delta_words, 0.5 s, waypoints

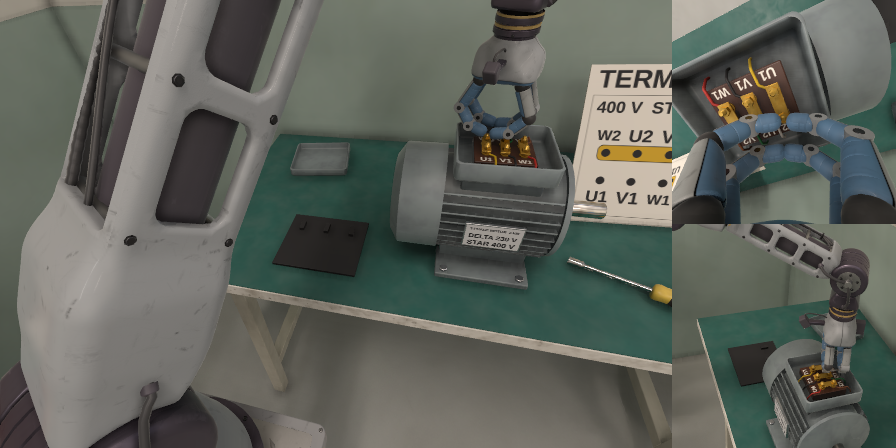R 236 306 534, 0 100 -1, -82 0 57, 5, tips 19 -10 130, 18 10 130, -18 6 130, -18 -6 130. Base. Camera 535, -5 68 73, 100 7 0

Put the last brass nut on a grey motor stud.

R right 2 near 2 cw 8 close 5t500503499i500494497m500497498r500503498 B500500500
